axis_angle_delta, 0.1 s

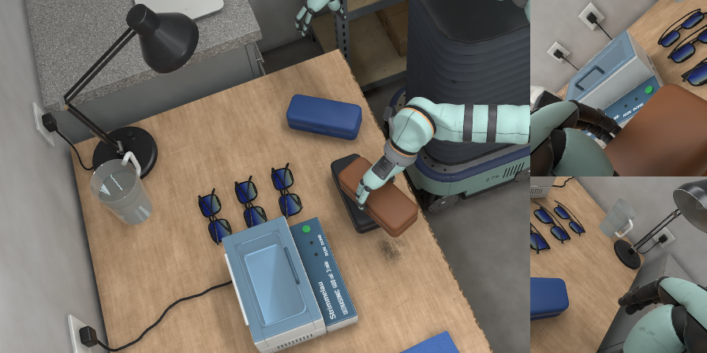R 465 44 225, 0 0 -100, 100 0 0, 81, tips 13 -10 103, 18 89 104, 3 89 105. L 504 447 146, 0 1 -100, -94 -35 0, 68, tips 13 5 105, 18 -76 105, 3 -77 105. Camera 728 1006 1359, -1 -49 -87, -94 30 -16

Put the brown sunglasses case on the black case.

right position: 0.0 0.0 0.0; rotation: 0.80 -0.16 0.57 0.1
left position: 0.7 -2.7 -0.2; rotation: -0.06 -0.01 -1.00 9.3; gripper: 5.4; thumb: 0.1 -3.3 0.1; index: -0.1 2.3 -0.2; middle: 0.0 1.3 -0.2
